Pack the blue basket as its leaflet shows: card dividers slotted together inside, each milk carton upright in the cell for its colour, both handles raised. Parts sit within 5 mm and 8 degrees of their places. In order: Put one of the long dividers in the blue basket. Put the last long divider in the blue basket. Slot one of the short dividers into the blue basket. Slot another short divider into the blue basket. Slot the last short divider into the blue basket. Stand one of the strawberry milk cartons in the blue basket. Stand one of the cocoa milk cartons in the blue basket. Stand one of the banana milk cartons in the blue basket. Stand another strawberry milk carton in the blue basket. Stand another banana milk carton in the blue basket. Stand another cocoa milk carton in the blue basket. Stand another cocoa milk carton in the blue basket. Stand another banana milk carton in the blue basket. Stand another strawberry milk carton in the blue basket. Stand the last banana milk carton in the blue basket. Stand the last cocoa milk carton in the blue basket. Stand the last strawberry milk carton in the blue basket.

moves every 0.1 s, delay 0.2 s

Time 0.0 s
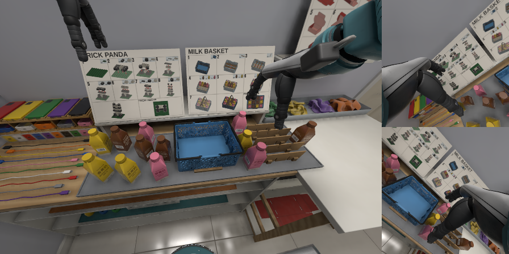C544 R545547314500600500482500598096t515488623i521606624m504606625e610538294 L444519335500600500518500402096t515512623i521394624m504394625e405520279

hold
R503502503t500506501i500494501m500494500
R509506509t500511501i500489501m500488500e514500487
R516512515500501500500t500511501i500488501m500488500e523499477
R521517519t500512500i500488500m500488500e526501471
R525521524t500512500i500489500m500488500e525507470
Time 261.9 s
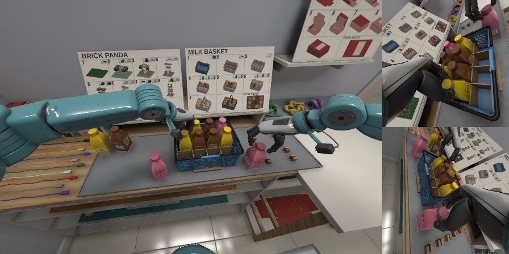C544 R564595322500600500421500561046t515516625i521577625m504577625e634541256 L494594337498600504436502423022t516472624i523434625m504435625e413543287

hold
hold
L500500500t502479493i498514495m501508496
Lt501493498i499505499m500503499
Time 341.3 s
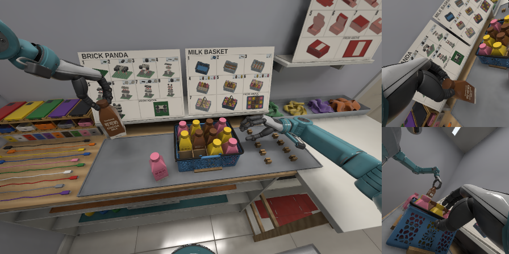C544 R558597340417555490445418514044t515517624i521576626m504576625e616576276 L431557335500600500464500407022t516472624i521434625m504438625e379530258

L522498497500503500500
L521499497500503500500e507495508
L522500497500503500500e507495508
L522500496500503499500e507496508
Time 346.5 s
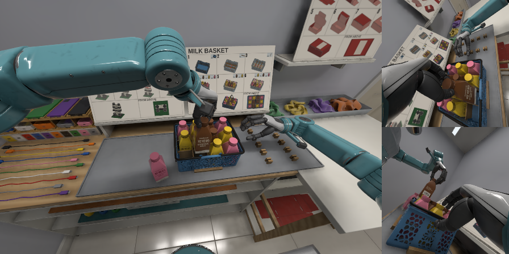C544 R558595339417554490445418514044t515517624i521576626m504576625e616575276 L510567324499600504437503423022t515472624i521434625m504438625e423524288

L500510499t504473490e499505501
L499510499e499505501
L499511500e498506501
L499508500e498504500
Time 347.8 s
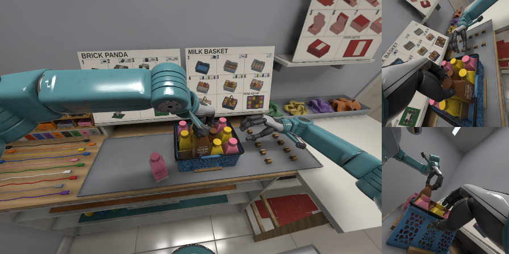C544 R558596339417554490445418514044t515517624i521576626m504576625e616575276 L510578324499600505437503423021t516472624i521434625m504438625e422530289

L502502500498502500500
L501503500
L500503500
L500502499
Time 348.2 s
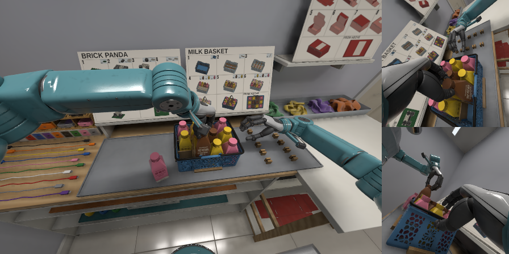C544 R558596339417554490445418514044t515517624i521576626m504576625e616575276 L510578324499600503435502424021t516472624i521434625m504438625e423530289

L500502499
L500502500
L501503501
L501502501
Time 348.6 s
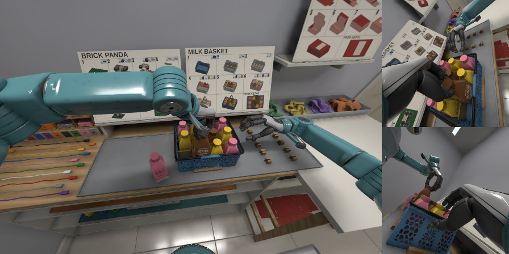C544 R558596339417554490445418514044t515517624i521576626m504576625e616575276 L510580324499600503435502424021t516472624i521434625m504438625e423531289

L500501500
L500500499
L500500499
hold
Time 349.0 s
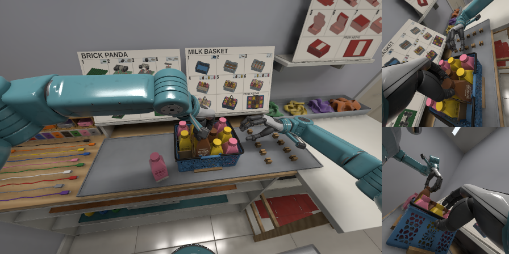C544 R558596339417554490445418514044t515517624i521576626m504576625e616575276 L511581324499600503435502424021t516472624i521434625m504438625e423532289

hold
L500501500
L499503500t502473490
L499505500
L499507500
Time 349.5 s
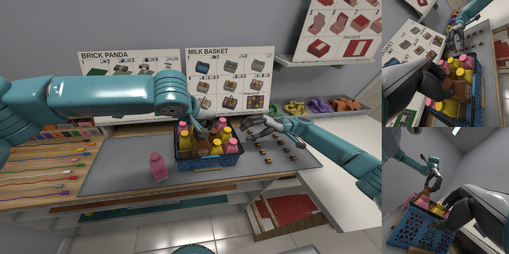C544 R558596339417554490445418514044t515517624i521576626m504576625e616575276 L511581324499600503435502424021t516472624i521434625m504438625e423532289

L499510500
L499511500
L499511499
L500511499
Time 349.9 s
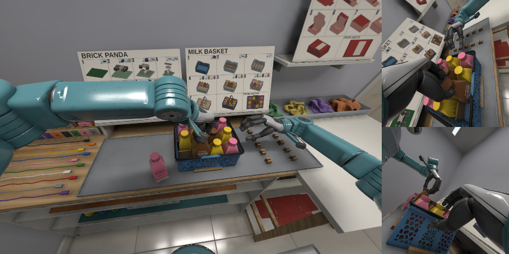C544 R558596339417554490445418514044t515517624i521576626m504576625e616575276 L510585324499600503435502424021t516472624i521434625m504438625e422534290

L500512499
L500511499e500504500
L500509499e499503500
L500507499e500503500
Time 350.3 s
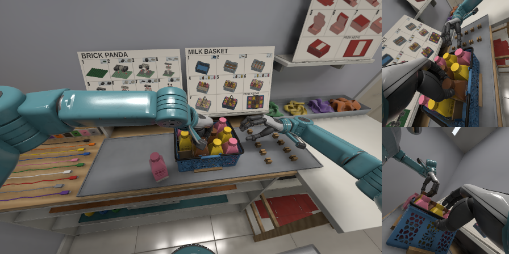C544 R558596339417554490445418514044t515517624i521576626m504576625e616575276 L510590323499600503435502424021t516472624i521434625m504438625e422537290

L500506499e500503500
L501504500e500502500
Le500501500
hold
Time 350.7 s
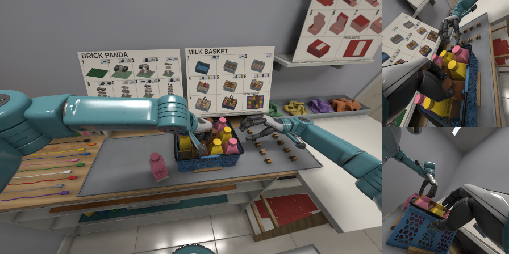C544 R558596339417554490445418514044t515517624i521576626m504576625e616576276 L510594323499600503435502424022t516472624i521434625m504438625e422539290

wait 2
L500500500t501486496i499510497m501505498
Lt500499500i500501500m500501500
Lt500501500i500499500m500499500
Lt500501500i500498500m500498500
Lt500501500i500498500m500497500
Lt500502500i500497500m500497500
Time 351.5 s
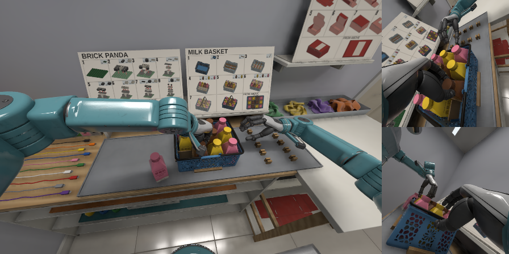C544 R558597339417555490445418514044t515517624i521576626m504576625e616576276 L510594323499600503435502424025t515475624i521433626m504437625e423539290

Lt500507500i500492500m500490500
Lt500509500i500492500m500489500
Lt500506500i500495500
Lt500502500
hold
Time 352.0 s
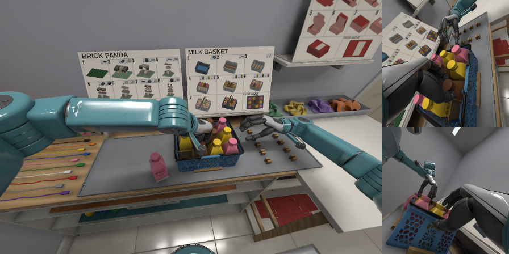C544 R558597339417554490445418514044t515517624i521576626m504576625e616576276 L510594323499600503435502424040t515481624i521425626m504428625e423539290

hold
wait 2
L499492500t500501500i500499500m500498500
L498483500
L496474499
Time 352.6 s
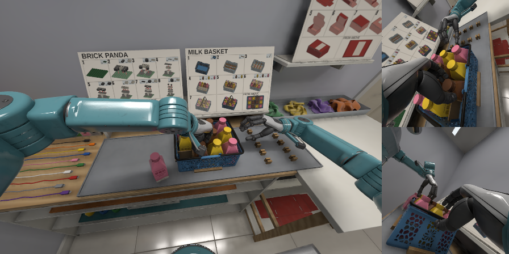C544 R558597339417554490445418514044t515517624i521576626m504576625e616576276 L510594323499600503435502424044t515483624i521424626m504424625e423539290

L492472497500499500500i500499500
L481478493500495499500
L469488489499492499500e472489489
L459495487499491500500
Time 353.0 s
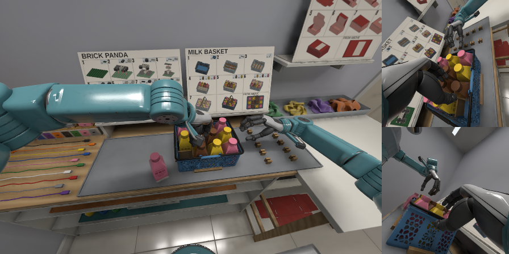C544 R558597339417554490445418514044t515517624i521576626m504576625e616576276 L507584323500600503436502423047t515484624i521423626m504422625e420534289

L455499486499490500500
L455501486499490500500
L455502487498490500500
L456502487498490500500e466499475
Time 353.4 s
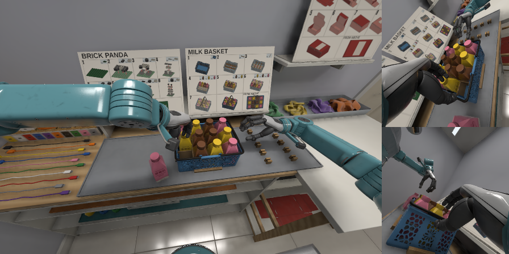C544 R558596339417554490445418514044t515517624i521576626m504576625e616576276 L490582317500600502448502415047t515484624i521422626m504422625e407531283

L459504487498491500500
L472512490499494500500
L485520495499497501500
L495521499
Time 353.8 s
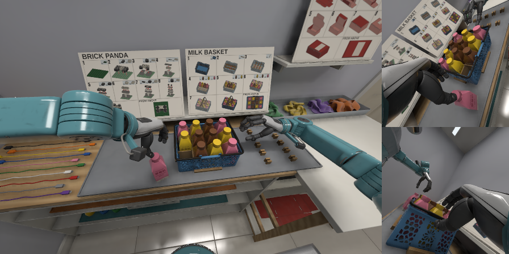C544 R558597340417554490445418514044t515517624i521576626m504576625e616576277 L472584312501600501460501408047t515484624i521422626m504422625e392533273

L498517499
L500511499500500500500
L501507500
L501507501
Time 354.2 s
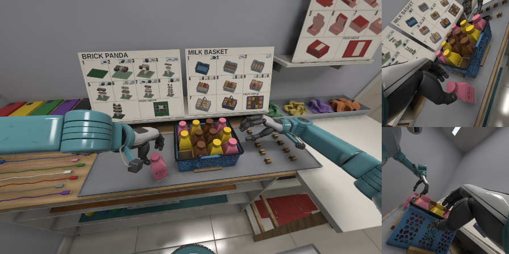C544 R558597340417554490445418514044t515517624i521576626m504576625e616576276 L470591311500600500461500408047t515484624i521422626m504422625e389538271

L500509501
L499508500
L500505500
hold
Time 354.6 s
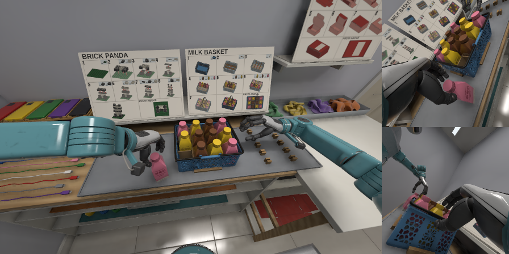C544 R558597340417555490445418514044t515517624i521576626m504576625e616576276 L470595311500600500461500408047t515484624i521422626m504422625e389540271

L500501500
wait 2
Lt500497500i500503500m501503500
Lt500495500i500505500m501505500
Lt500495500i500505500m500505500
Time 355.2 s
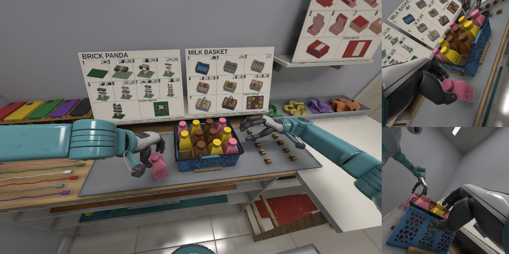C544 R558597340417555490445418514044t515517624i521576626m504576625e616576277 L470596311500600500461500408047t515484624i521422626m504422625e389541271

Lt500495500i500506500m500505500
Lt500496500i500506500m500505500
Lt500496500i500506500m500505500
Lt500496500i500506500m500505500
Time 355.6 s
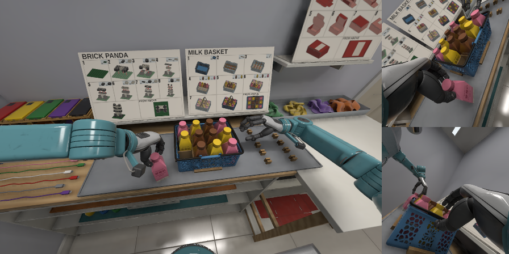C544 R558597340417554490445418514044t515517624i521576626m504576625e616576277 L470596311500600500461500408036t515479625i521428626m504427625e389541271

Lt500495500i500501500m500505500
Lt500495500m500505500
Lt500501500m500506500
Lt500490497i499510497m500504498
